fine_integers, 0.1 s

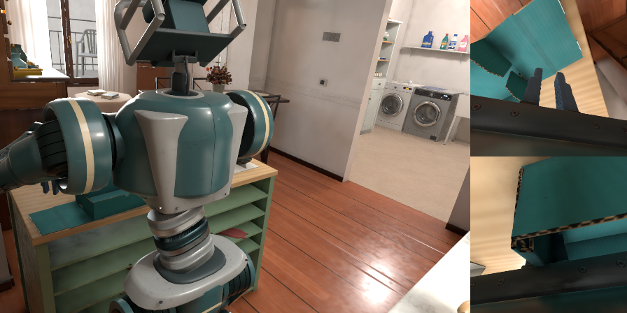R 542 -175 24, 48 2 -88, -6 100 -1, 9. L 526 168 111, 15 -6 -99, 66 75 6, 21. Base. Camera -579 383 663, 69 -63 -36, -65 -76 10
54246,-17476,2408,-778,26449,105,936,52623,16812,11070,10586,27823,-15,2066,0,0,0

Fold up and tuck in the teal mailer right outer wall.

54299,-19018,2200,-454,26299,-83,716,52915,20116,9553,4777,28638,13,928,-3,1,-1
